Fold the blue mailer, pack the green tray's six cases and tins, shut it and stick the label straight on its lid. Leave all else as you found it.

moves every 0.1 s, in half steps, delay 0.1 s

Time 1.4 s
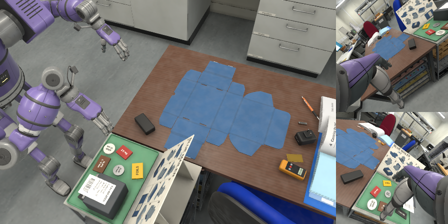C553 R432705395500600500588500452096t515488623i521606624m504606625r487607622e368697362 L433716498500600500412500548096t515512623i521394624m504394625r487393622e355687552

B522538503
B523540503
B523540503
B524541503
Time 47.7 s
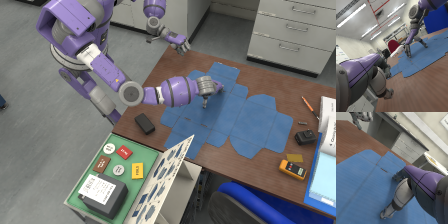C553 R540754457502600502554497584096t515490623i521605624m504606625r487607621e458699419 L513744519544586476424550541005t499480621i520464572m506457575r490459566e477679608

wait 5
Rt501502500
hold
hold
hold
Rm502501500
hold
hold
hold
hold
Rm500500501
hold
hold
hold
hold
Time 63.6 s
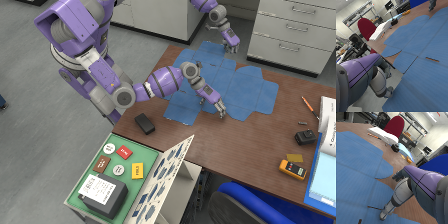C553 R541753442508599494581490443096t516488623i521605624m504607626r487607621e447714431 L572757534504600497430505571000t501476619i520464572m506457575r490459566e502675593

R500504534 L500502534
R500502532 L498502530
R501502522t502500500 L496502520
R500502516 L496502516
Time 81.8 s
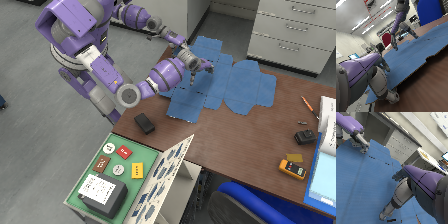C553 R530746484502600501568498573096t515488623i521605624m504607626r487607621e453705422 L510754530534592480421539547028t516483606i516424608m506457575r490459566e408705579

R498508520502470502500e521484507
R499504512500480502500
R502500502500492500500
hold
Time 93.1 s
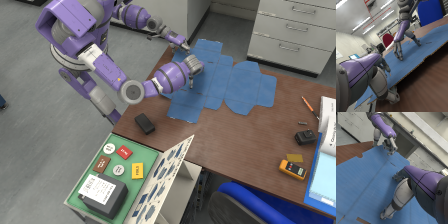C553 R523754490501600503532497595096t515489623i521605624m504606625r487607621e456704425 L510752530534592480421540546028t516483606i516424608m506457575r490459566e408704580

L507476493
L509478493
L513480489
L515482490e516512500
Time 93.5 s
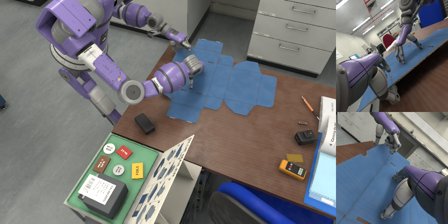C553 R523754490501600502532497595096t515489623i521605624m504607625r487607621e456704425 L512747528534592480421540546028t517483607i516424608m506457575r490459566e410706580

Rt501503501 L517482492
L519482494
L521484494
L519486494t500499499
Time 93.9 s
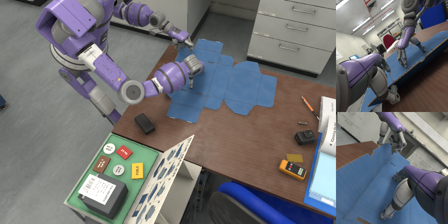C553 R523754490502600503532497595096t515489623i521605624m504606625r487607621e456704425 L515744527534592480421539547028t517483607i516424608m506457575r490459566e413707580

L515490496
Rt501503500
hold
hold
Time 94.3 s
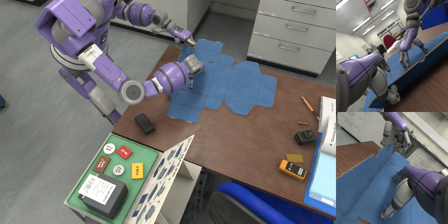C553 R523754490501600502532497595096t515489623i521605624m504607625r487607621e456704425 L517742526534592480421539547028t517483606i516424608m506457575r490459566e415709579

Rm501500501
hold
hold
Rm501499501 Lt499499499
hold
hold
hold
hold
hold
Rt500503501
Rm501498501
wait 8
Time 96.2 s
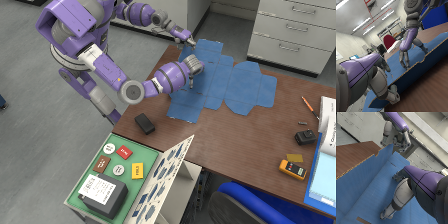C553 R523754490502600503532497595096t515489623i521605624m504607625r487607621e456704425 L517742526534592480421539546028t516483606i516424608m506457575r490459566e415710579

hold
Rm502498500
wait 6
Rm501498502
hold
hold
hold
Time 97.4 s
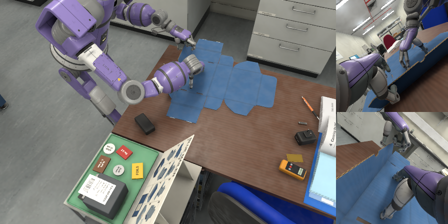C553 R523754490502600502532497595096t515489623i521605624m504607625r487607621e456704425 L517742526534592480421539546028t516482606i516424608m506457575r490459566e415710579

hold
hold
Rm501497501 L509496491502500502500
L516494482502500504500
L521492474502500504500
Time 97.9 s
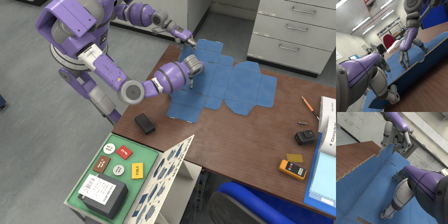C553 R523754490502600503532497595096t515489623i521605624m504607625r487607621e456704425 L518742524533592481420538547027t516482606i516424608m506457575r490459566e417712578

L521494472502500504500
L523496475502500504500
L525500477502500504500t501500499
L526502483502500504500
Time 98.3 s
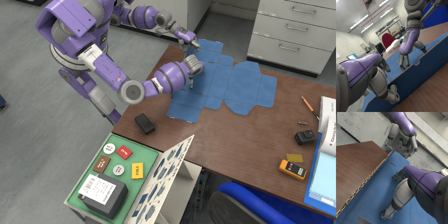C553 R523754490502600503532497595096t515489623i521605624m504606625r487607621e456704425 L522741520531593482419536547027t516482606i516424608m506457575r490459566e422716574

L528502487501500506500
L527504489
Rt500503500m502497500 L527506489502500504500
L525510491502500504500
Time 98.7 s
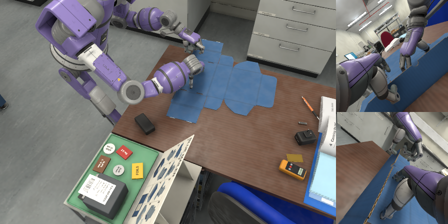C553 R523754490502600503532497595096t515489622i521605624m504607625r487607621e456704425 L528741517527595483418532548028t517482606i516424608m506457575r490459566e431720571

L525510493502500504500
L517508496
L508504497
Lt499500500
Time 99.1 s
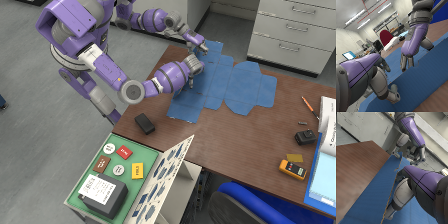C553 R523755490501600502532498595096t515489622i521605624m504607624r487607621e456704425 L531743516526595483418531548027t518482606i516424608m506457575r490459566e435722570

Rm502496502
Lt499500500
hold
Rt499503501m501496502 Lt499500500
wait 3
R496514498498500502500
hold
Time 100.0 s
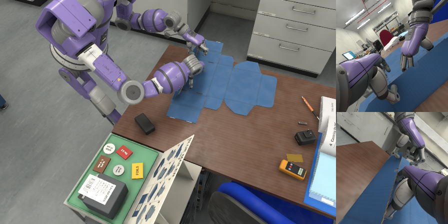C553 R523754490502600503533497594096t515489622i521605624m504606626r487607621e456704425 L531743516526595483418530548028t517483606i516424608m506457575r490459566e435722570

Lt499500500
hold
Rm501496501
Rm501496500
Rt500503500
hold
R498514498
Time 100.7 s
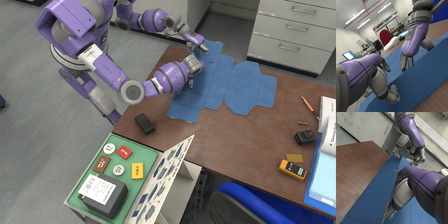C553 R523754490502600502533497594096t515489622i521605624m504607625r487607621e456704425 L531743516525595483418530548028t517483606i516424608m506457575r490459566e435722570

Rt501503501
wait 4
Rm501496502
hold
hold
hold
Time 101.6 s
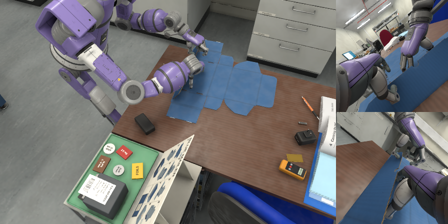C553 R523754490502600503532497595096t515489622i521605624m504606625r487607621e456704425 L531743516526595483418530548028t516483606i516424608m506457575r490459566e435722570

L492498503
L479492508t499499500
L470492513
L468496512
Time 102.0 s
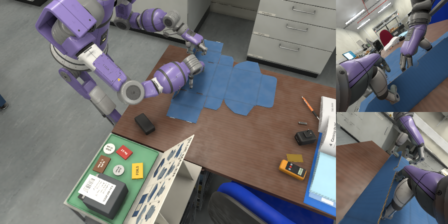C553 R523754490502600503532497595096t516489622i521605624m504606625r487607621e456704425 L528742517526595483418530548028t516483606i516424608m506457575r490459566e433721571

L468500512
L469502510
Rm501497501 L471506511
L477506507e474482515
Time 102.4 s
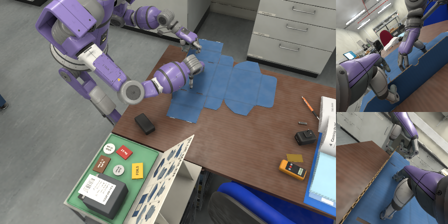C553 R523754490502600503532497595096t515489622i521605624m504606625r487607621e456704425 L521741520526595483418530548027t516482606i516424608m506457575r490459566e425717573

L485504504
L496502502t500501500
Rm500497501
hold
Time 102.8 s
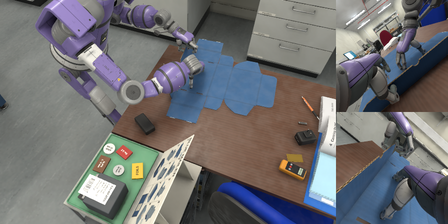C553 R523754490502600503533497595096t516489622i521605624m504606625r487607621e456704425 L518742521526595483418531548027t516482606i516424608m506457575r490459566e422715575

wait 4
Rt500503500m500497500
Lt501500500
hold
Rt500503501
hold
Lt500499500
Rm501496502 Lt500499499
hold
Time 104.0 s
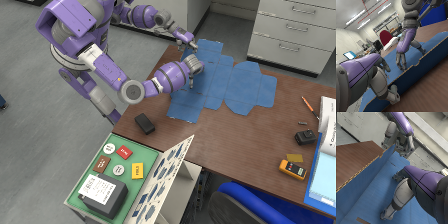C553 R523755490502600502532497595096t515489622i521605624m504606625r487607621e456704425 L518742521526595483418531548028t517482606i516424608m506457575r490459566e422715575

hold
Lt499500500
Rm500497501
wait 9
Lt500501500
hold
hold
Rm501497501
hold
hold
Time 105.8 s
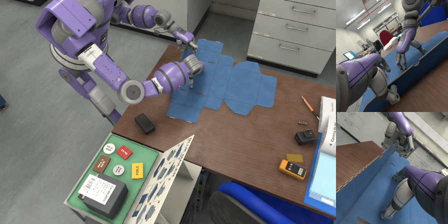C553 R523754490502600503532497595096t515489622i521605624m504606625r487607621e456704425 L518742521526595483418531548028t516483607i516424608m506457575r490459566e422715575

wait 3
L500502500t500499500
L492504503
L485508504
L483512504
L483512504
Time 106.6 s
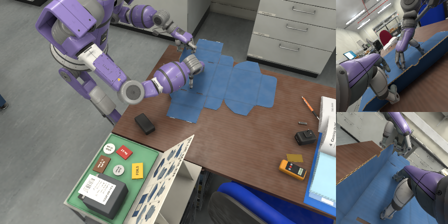C553 R523754490502600503532497595096t515489622i521605624m504606625r487607621e456704425 L516743522526595483418531548027t516482606i516424608m506457575r490459566e419713576

L490510503
hold
hold
Rm500498501
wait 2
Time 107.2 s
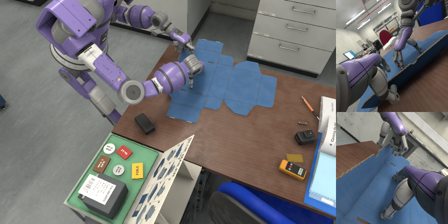C553 R523754490502600503532497595096t515489622i521605624m504606625r487607621e456704425 L514744522526595483418531548027t516482606i516424608m506457575r490459566e417712576

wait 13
R498502498
R500492498
R511488495
R521488490t500498501m500500499
R525494489t500496500m500501499
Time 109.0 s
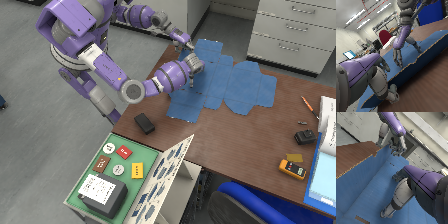C553 R525753489501600502532498595096t515492623i521605624m504605626r487607621e457703425 L514744522526595483418530548027t516482606i516424608m506457575r490459566e417712576

R527500491m500502499
R527502493
R525504493
R515514494
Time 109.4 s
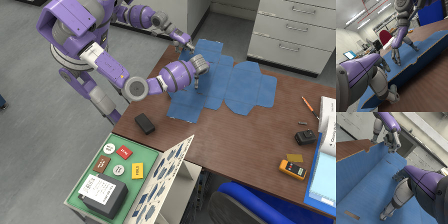C553 R530753487501600502532498595096t515488623i521605624m504606625r487607621e460701427 L514744522526595483418531548027t516482606i516424608m506457575r490459566e417712576

R504522496
R500518498
hold
hold
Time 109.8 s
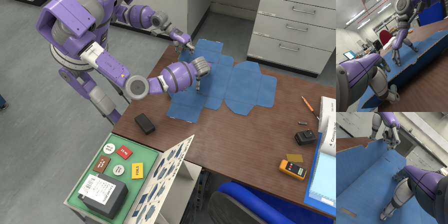C553 R532755487502600503532497595096t515487623i521605624m505606625r487607621e461701428 L514744522526595483418531548027t516482606i516424608m506457575r490459566e417712576

Rm499500501
hold
Rt499501500 L504500498
R498512498m499501501 L511500495502496498500e507508493
Rt499502501 L519500492502494498500
L525496491502496500500e532516500
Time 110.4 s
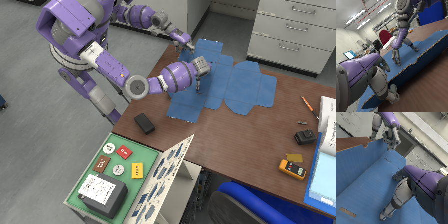C553 R532755487502600503532497595096t515487623i521605624m504606625r487607621e461701428 L515744522526595484417531547027t516482606i516424608m506457575r490459566e418713576

Rm499501501 L529492491504498504500t500501500
L531492492504500504500
L531492492502500504500
L531496490502500504500
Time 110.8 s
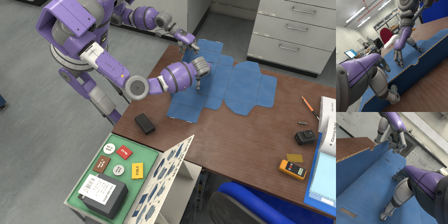C553 R531754487502600503532497595096t515487623i521605624m504606626r487607621e461701428 L521743520525596487416528546029t517483607i516424608m506457575r490459566e427718574

L534498488504500504500
L536504488503500506500t499499500
Rm499501500 L535508490t499498499
Rt500502501 L533512492502500504500
